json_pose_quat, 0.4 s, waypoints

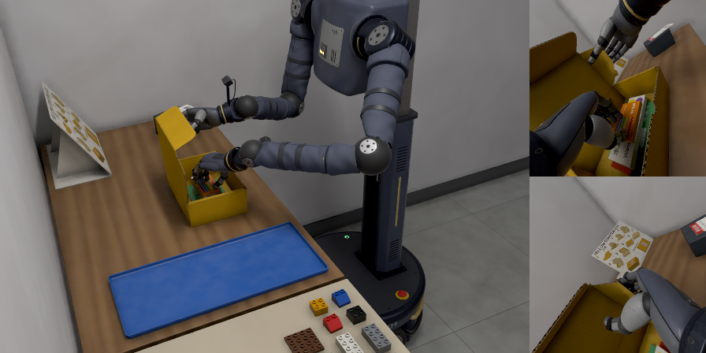R 598 -66 988, 91 37 -19, 36 -93 -9, 56, tips 15 11 124, 21 82 126, 4 83 126, -12 84 122, -27 85 110. L 550 73 867, 20 -30 -93, -51 79 -36, 19, tips 15 -32 124, 21 -66 125, 4 -67 126, -12 -67 122, -28 -69 110. Base. Camera 940 1441 1733, -32 -79 -52, -91 40 -5
{"right": {"position": [0.598, -0.066, 0.988], "rotation": [0.151, -0.762, -0.116, -0.619], "gripper": 0.056, "thumb": [0.015, 0.011, 0.124], "index": [0.021, 0.082, 0.126], "middle": [0.004, 0.083, 0.126], "ring": [-0.012, 0.084, 0.122], "little": [-0.027, 0.085, 0.110]}, "left": {"position": [0.550, 0.073, 0.867], "rotation": [0.053, -0.277, 0.944, -0.173], "gripper": 0.019, "thumb": [0.015, -0.032, 0.124], "index": [0.021, -0.066, 0.125], "middle": [0.004, -0.067, 0.126], "ring": [-0.012, -0.067, 0.122], "little": [-0.028, -0.069, 0.110]}, "base": [0.000, 0.000, 0.000]}

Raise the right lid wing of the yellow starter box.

{"right": {"position": [0.583, -0.034, 0.988], "rotation": [0.242, -0.739, -0.192, -0.599], "thumb": [0.015, 0.011, 0.125], "middle": [0.004, 0.082, 0.126], "ring": [-0.012, 0.083, 0.121], "little": [-0.027, 0.085, 0.109]}, "left": {"position": [0.546, 0.076, 0.849], "rotation": [0.049, -0.278, 0.945, -0.166], "gripper": 0.052, "thumb": [0.014, 0.000, 0.125]}}
